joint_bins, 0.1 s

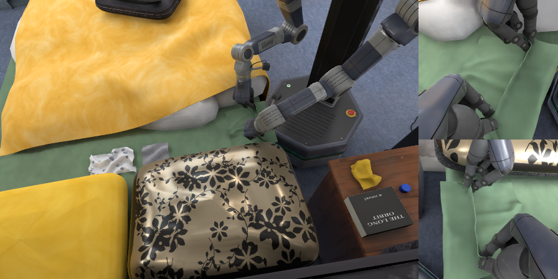R joints 16 -14 -1 113 24 -82 -20, 334 -176 37, -24 24 -94, 96 20 -20, 0, tips 14 40 125, 19 52 126, 6 45 63, -10 43 56, -22 42 51. L joints -40 38 22 58 10 -92 -54, 438 -70 38, -24 24 -94, -14 95 28, 0, tips 14 -40 125, 18 -53 126, 6 -45 63, -10 -43 56, -22 -42 51. Torso joints 348. Camera 955 196 1013, -33 -38 -86, -60 79 -12

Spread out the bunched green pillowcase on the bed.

128 130 128 128 128 127 130 0 128 128 128 128 128 128 128 128 128 128 128 128 128 128 128 128 129 128 127 127 127 128 0 128 128 128 128 128 128 128 128 128 128 128 128 128 128 128 128
